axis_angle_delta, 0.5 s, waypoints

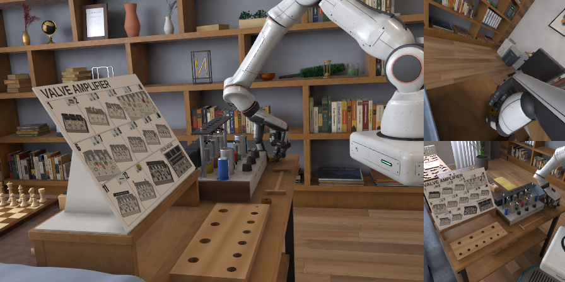R 330 -446 801, 0 0 -100, -98 -19 0, 16, tips 21 47 176, 34 84 178, 9 84 177, -14 57 86, -29 57 77. Base. Camera 700 1028 1178, -10 -98 -20, -99 12 -6

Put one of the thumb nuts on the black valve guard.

position: 0.0 0.0 1.7; rotation: 0.05 0.01 1.00 1.0; gripper: 0.1; thumb: 0.2 1.9 -0.6; index: -0.2 -1.1 -0.4; middle: 0.0 -0.8 -0.3; ring: -0.1 0.2 -0.6; little: -0.1 0.2 -0.5
base: 0.0 0.0 0.0
